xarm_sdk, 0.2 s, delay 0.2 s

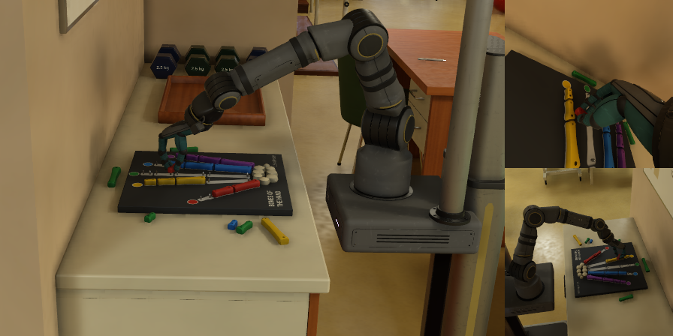R 549 88 57, 4 -1 -100, 86 -51 5, 8, tips 12 28 105, 18 48 106, 3 49 105. Base. Camera 466 1688 658, -5 -93 -35, -100 4 4
arm.set_servo_cartesian([549.0, 88.5, 56.6, 177.4, -0.6, 59.5])
arm.set_gripper_position(85)
arm.move_thumb(12.3, 28.0, 104.9)
arm.move_index(18.1, 48.3, 105.5)
arm.move_middle(3.4, 49.1, 105.4)
base.move(0.0, 0.0, 0.0)

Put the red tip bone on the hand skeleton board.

arm.set_servo_cartesian([489.8, 164.5, 55.3, 177.0, 0.0, 41.1])
arm.set_gripper_position(0)
arm.move_thumb(13.6, 36.6, 102.1)
arm.move_index(17.6, 42.4, 103.5)
arm.move_middle(3.5, 46.3, 104.3)
base.move(0.0, -0.2, 0.0)
